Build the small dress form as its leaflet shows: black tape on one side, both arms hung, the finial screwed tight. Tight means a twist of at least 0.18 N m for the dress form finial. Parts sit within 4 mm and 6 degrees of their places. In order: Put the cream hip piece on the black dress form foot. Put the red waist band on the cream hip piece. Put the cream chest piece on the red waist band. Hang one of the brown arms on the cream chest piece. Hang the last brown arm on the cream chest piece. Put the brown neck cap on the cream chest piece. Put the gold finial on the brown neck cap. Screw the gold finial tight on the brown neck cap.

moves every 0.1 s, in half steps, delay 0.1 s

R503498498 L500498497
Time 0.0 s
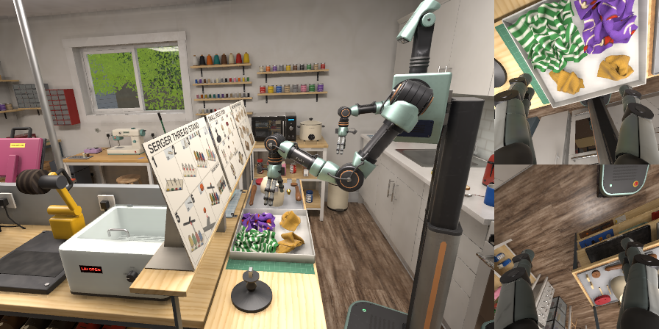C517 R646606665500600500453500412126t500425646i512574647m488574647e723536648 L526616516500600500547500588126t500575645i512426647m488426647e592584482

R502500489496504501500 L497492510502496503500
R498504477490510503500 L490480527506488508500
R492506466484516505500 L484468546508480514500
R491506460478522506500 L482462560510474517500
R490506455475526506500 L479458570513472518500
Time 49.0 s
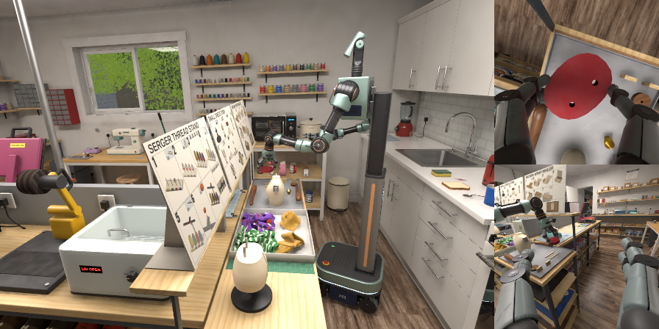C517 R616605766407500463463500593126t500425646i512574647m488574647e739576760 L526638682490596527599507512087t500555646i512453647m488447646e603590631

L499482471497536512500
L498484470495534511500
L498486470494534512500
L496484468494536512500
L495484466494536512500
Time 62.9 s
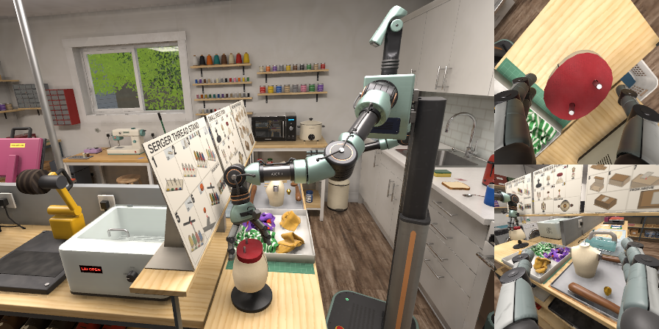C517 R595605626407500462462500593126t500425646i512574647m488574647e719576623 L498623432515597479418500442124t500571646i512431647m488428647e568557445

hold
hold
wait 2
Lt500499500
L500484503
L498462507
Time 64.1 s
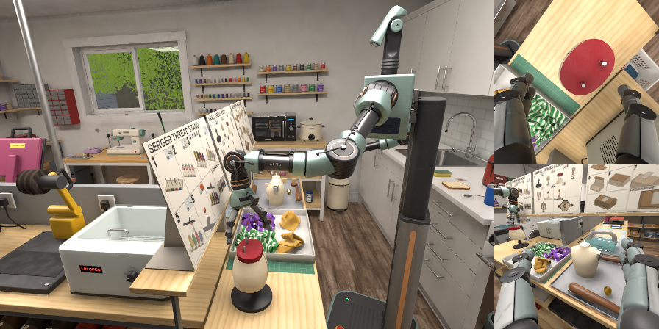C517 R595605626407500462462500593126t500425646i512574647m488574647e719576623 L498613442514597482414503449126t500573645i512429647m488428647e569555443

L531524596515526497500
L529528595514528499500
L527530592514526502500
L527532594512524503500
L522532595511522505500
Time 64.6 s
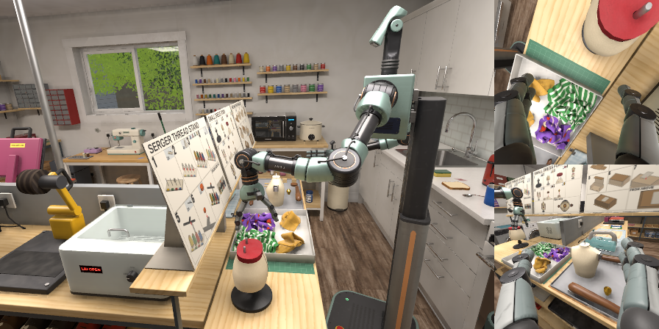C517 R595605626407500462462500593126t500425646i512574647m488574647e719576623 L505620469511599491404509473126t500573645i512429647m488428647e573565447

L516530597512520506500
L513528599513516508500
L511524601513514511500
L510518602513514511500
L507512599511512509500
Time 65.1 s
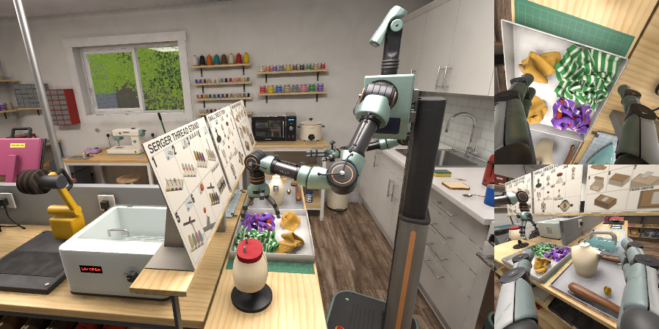C517 R595605627407500462462500593126t500425646i512574647m488574647e719576623 L509629496504600500400504491126t500573645i512429647m488428647e578578462

L506508600512510506500
L507502601512508506500
L509496600512506503500
L510490599512506503500
L513486599512508503500
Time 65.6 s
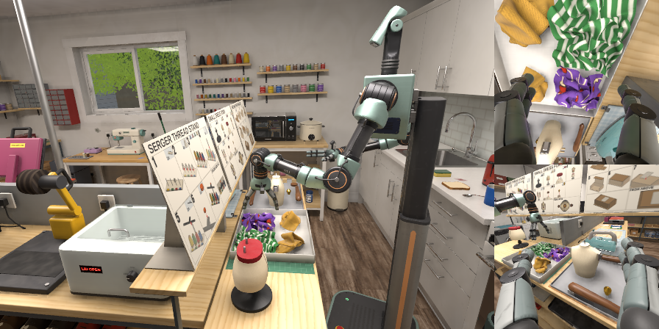C517 R595605627407500462462500593126t500425646i512574647m488574647e719576623 L510631525499599511400499500126t500573645i512429647m488428647e581587482

L517480601513508501500
L517476599513508498500
L520474592513508498500
L522470588514506499500
L520470575512506499500
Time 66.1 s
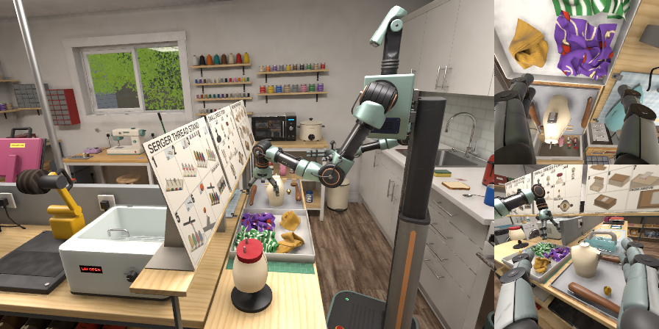C517 R596605627407500462462500593126t500425646i512574647m488574647e719576623 L514625552500597523400498508126t500573645i512429647m488428647e582588503

L517474554509506499500
L512482531507504500500
L504490512
hold
hold
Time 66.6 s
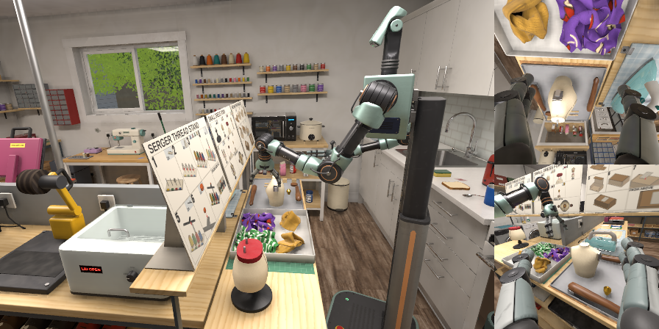C517 R596605627407500462462500593126t500425646i512574647m488574647e719576623 L518620566501595530401498511126t500573645i512429647m488428647e584587512

hold
hold
hold
L502500496
L501500494
hold
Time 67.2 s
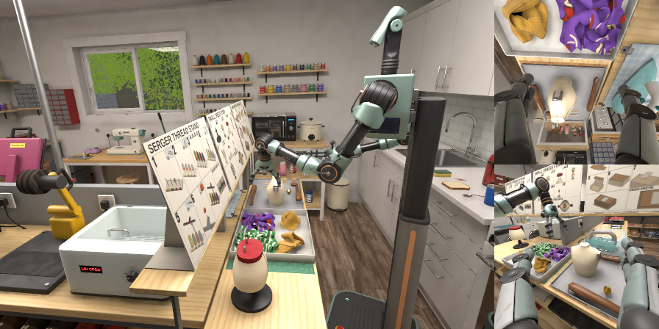C517 R596605627407500462462500593126t500425646i512574647m488574647e719576623 L517620566501595530401498511126t500573646i512429647m488428647e584587512

hold
hold
B500496500
B499485500
B498470500
B497456499
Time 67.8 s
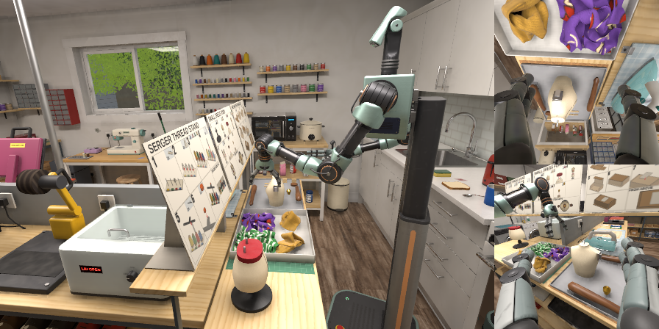C517 R596605628407500462462500593126t500425646i512574647m488574647e721576625 L518620567502595531401498511126t500573645i512429647m488428647e585587514

B496447499
B496444499
B497450499
B497459499
B498473499
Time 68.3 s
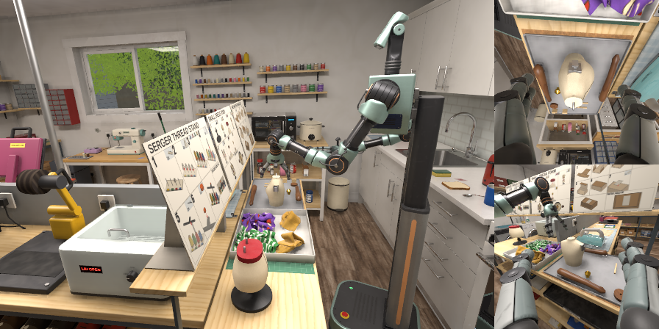C517 R613606654407499463463501593126t500425646i512574647m488574647e735576648 L534620593501595530401498512126t500573645i512429647m488428647e599587537

B499487500
hold
hold
hold
hold
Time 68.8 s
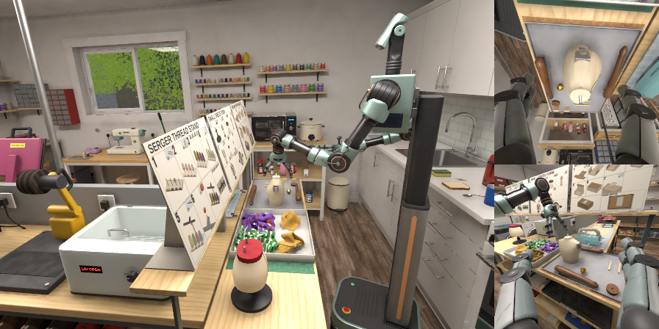C517 R615605657407500463463500593126t500425646i512574647m488574647e739576653 L537620597502595530401498512126t500573645i512429647m488428647e603587543

hold
hold
hold
hold
hold
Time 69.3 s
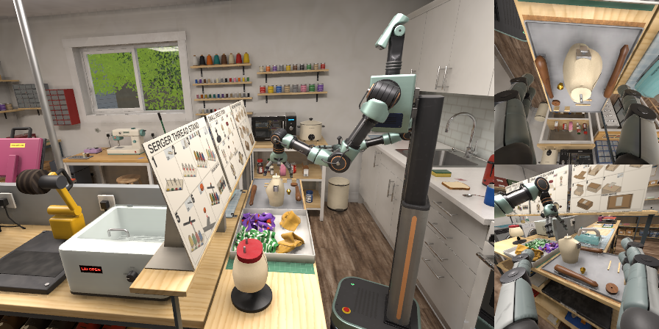C517 R616605659407500463463500593126t500425646i512574647m488574647e739576654 L537620598501595530401498512126t500573645i512429647m488428647e603587543

L492496506502500499500
L486494518505502496500
L484492519505502496500
L486492515503500498500
L491494509
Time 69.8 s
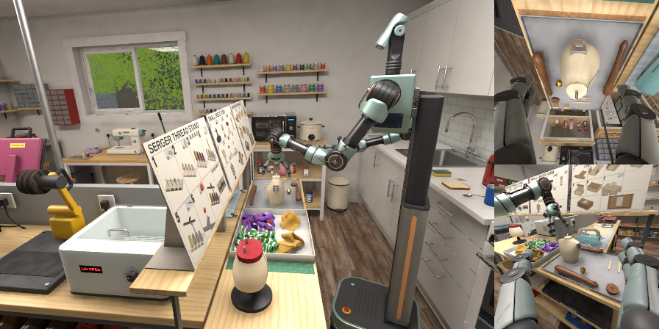C517 R616605658407500463463500593126t500425646i512574647m488574647e739576654 L534619600504595532401500513126t500573645i512429647m488428647e600585545

L498498501503500500500
hold
L502498496
hold
hold
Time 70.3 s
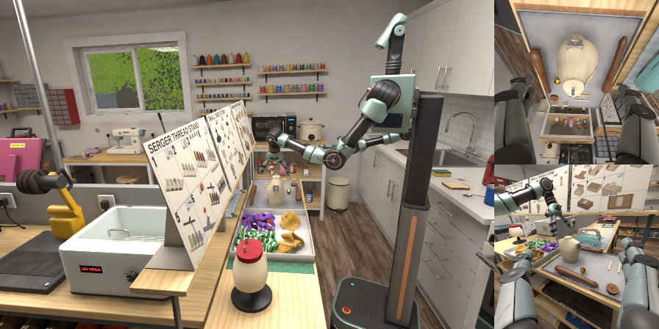C517 R616605658407500463463500593126t500425646i512574647m488574647e739576654 L533619602504594534401500513126t500573646i512429647m488428647e599585545

L502522506
L503546515
L507562520
L506566522
L506566522
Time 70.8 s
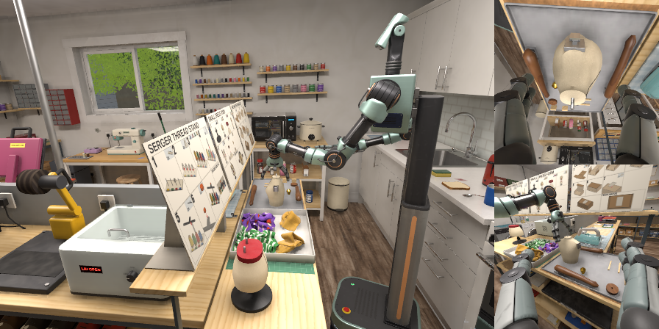C517 R615605658407500463463500593126t500425646i512574647m488574647e739576654 L534630605504594534401500513126t500573645i512429647m488428647e600585547

L505560521
L502550516
L503536510
L504518505
hold
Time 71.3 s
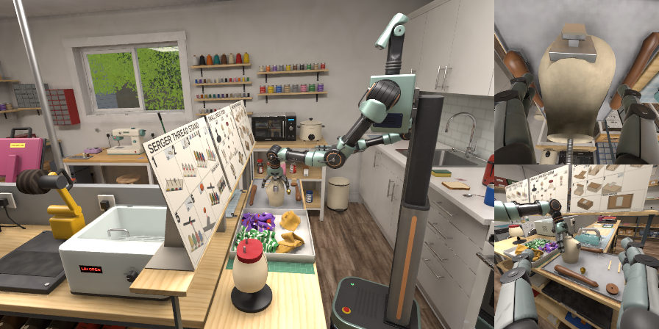C517 R615605658407500463463500593126t500425646i512574647m488574647e739576654 L535644611504594534401500513126t500573645i512429647m488428647e601584550

hold
L500498497
hold
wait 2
Lt500492500i500508500m500508500
Lt500488500i500511500m500511500
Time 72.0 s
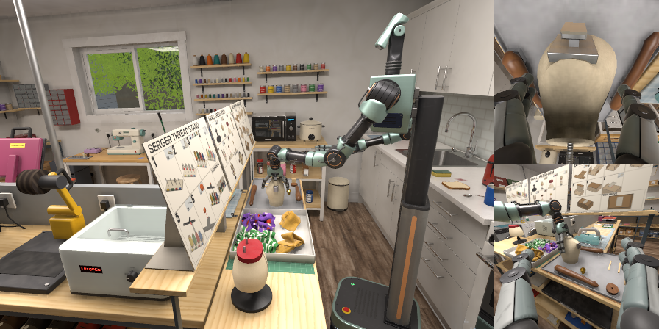C517 R616605658407500463463500593126t500425646i512574647m488574647e739576654 L535644611504594534401500513126t500573646i512429647m488428647e601584551

Lt500489500i500511500m500511500
Lt500492499i500510499m500510499
Lt500494499i500510499m500510499
Lt500495500i500499500m500509500
Lt500504501i500501500m500499500
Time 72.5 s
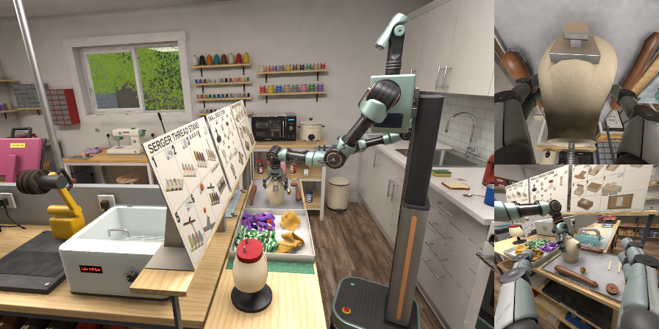C517 R616605658407500463463500593126t500425646i512574647m488574647e739576654 L535644611504594534401500513098t500560645i512443646m488445646e601584551

Lt500490503i500511501m500509501
Lt500474502i500524501m500521501
Lt500462498i500531499m500530499
hold
Lt500459495i500533497m500531497
hold
Lm500532497
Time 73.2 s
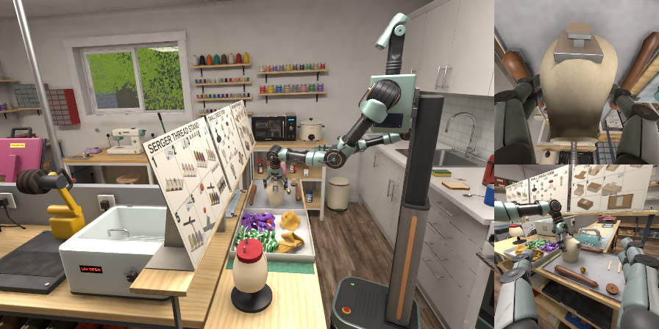C517 R616605658407500463463500593126t500425646i512574647m488574647e739576654 L535644611504594534401499513094t500558646i512446647m488447647e601584551

Lt500461496m500531497
L500486497
L500460497
L494432485497494500500
L485418462493484498500
L475424434491476494500
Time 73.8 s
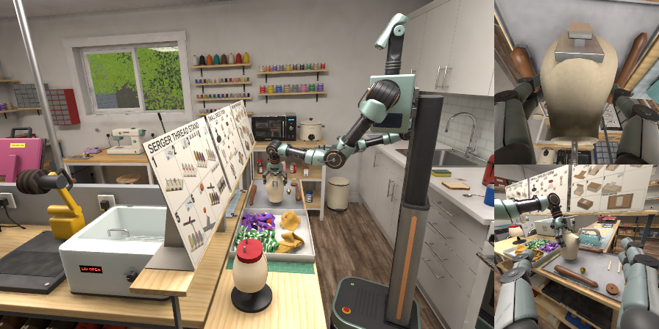C517 R615605658407500463463500593126t500425646i512574647m488574647e739576654 L533634608503595532400500509094t500558646i512446647m488448647e601584550

L469444416487470492500
L467464410486468491500
L466476409484466492500
L468484409485466493500
L472488411485466493500
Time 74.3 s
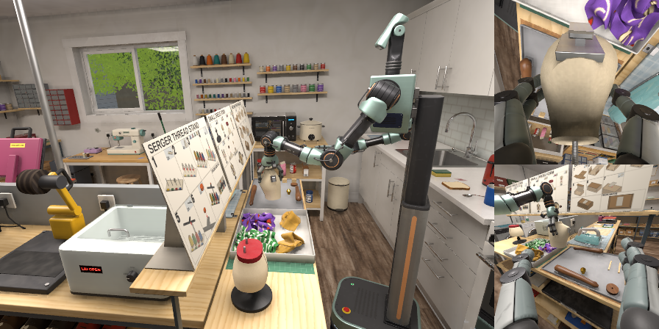C517 R615605658407500463463500593126t500425646i512574647m488574647e739576654 L525623586502598521402506479094t500558646i512446647m488448647e594583540

L476490409484466492500
L478490412485466493500
L478492409485466493500
L479492414485466493500
L479490414485466496500
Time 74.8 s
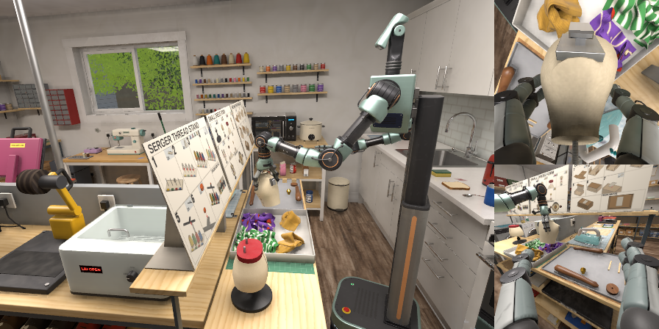C517 R615605658407500463463500593126t500425646i512574647m488574647e739576654 L518621561504600508415508448094t500558646i512447647m488448647e587580526

L481488413485466496500
L485488415486466495500
L485486415486464498500
L488486415486464498500
L489484417486466498500
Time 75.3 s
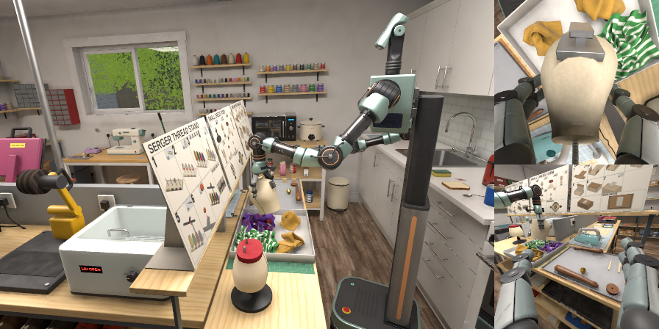C517 R615605658407500463463500593126t500425646i512574647m488574647e739576654 L513619537507600496438502422094t500558646i512447647m488448647e583575514

L487482418487466499500
L489480417487464499500
L492478417487464499500
L492478421487464502500
L492476421487464502500
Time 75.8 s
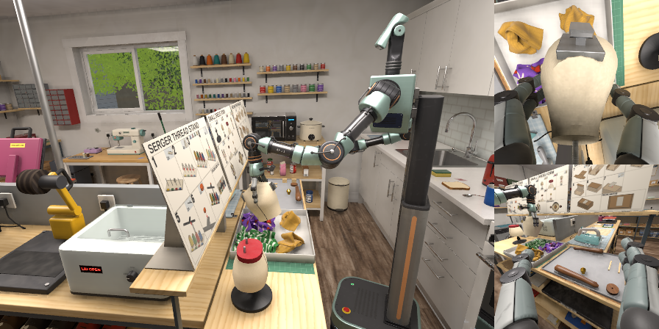C517 R615605658407500463463500593126t500425646i512574647m488574647e739576654 L509615514511599488467492406094t500558646i512447647m488448647e579569503

L495476425488466504500
L495474425488464504500
L496472426488464504500
L496470426489464505500
L498470430489466505500
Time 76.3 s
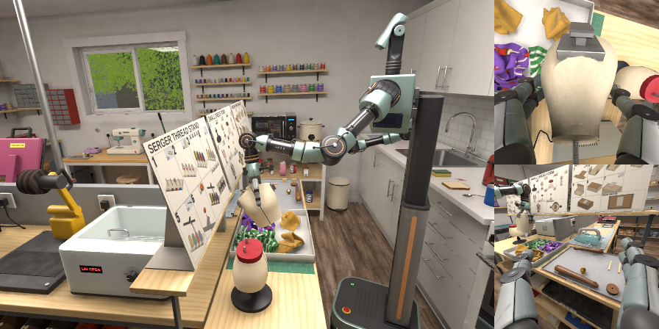C517 R615605658407500463463500593126t500425646i512574647m488574647e739576654 L507609493513597481501481402093t500558646i512447647m488448647e578562494

L498468432489464505500
L499468434490464507500
L499468434489464508500
L498466437490466510500
L500466438490466510500
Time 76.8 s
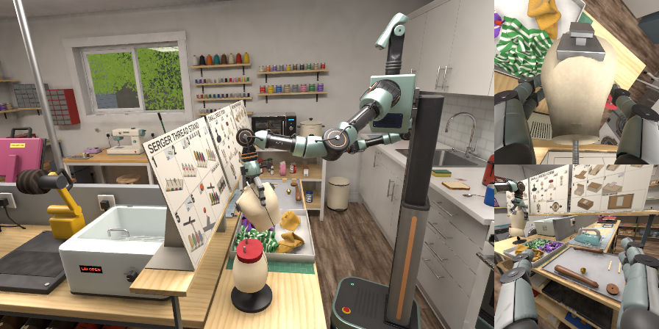C517 R615605658407500463463500593126t500425646i512574647m488574647e739576654 L506601474515596477535473411093t500558646i512447647m488448647e576555487

L500468438491464511500
L499468441489464513500
L500464443489466513500
L502464444491466514500
L500468448492466513500
